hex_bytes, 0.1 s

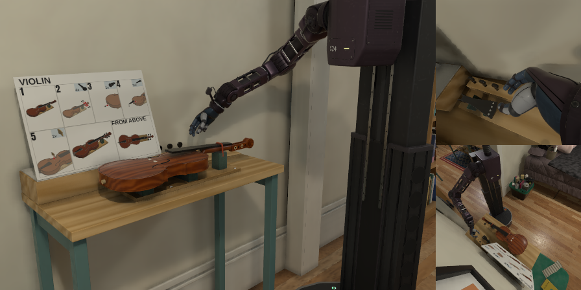R -90 338 1550, -37 72 -59, -58 31 75, 27, tips 12 20 104, 20 59 105, 5 59 105, -9 34 55, -18 33 50. Base. Camera 1248, 0 24 97, 100 1 0

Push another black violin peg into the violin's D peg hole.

82D85785873C80D751AA2800800800800800800800800800800800800800800800800800800
